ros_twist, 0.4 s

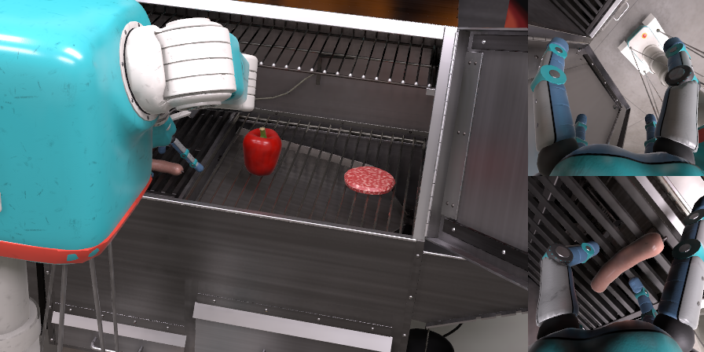R 591 -50 265, 34 8 -94, -94 4 -34, 56, tips 0 -35 123, 94 0 111, 0 35 123, -96 0 108. L 411 83 544, 0 0 -100, 0 -100 0, 126, tips 0 73 123, 73 0 123, 0 -73 123, -73 0 123. Camera -953 -557 1079, 87 16 -46, 21 -98 6

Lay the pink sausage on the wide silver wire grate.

right_twist: {linear: {x: 0.000, y: 0.000, z: -0.005}, angular: {x: 0.00, y: 0.00, z: 0.00}}
right_gripper: {position: 0.040}
right_thumb: {thumb_x: 0.000, thumb_y: 0.030, thumb_z: -0.002}
right_index: {index_x: 0.000, index_y: 0.000, index_z: 0.000}
right_middle: {middle_x: 0.000, middle_y: -0.035, middle_z: 0.000}
right_ring: {ring_x: 0.000, ring_y: 0.000, ring_z: 0.000}
left_twist: {linear: {x: 0.000, y: 0.000, z: 0.000}, angular: {x: 0.00, y: 0.00, z: 0.00}}
left_gripper: {position: 0.126}
left_thumb: {thumb_x: 0.000, thumb_y: 0.000, thumb_z: 0.000}
left_index: {index_x: 0.000, index_y: 0.000, index_z: 0.000}
left_middle: {middle_x: 0.000, middle_y: 0.000, middle_z: 0.000}
left_ring: {ring_x: 0.000, ring_y: 0.000, ring_z: 0.000}
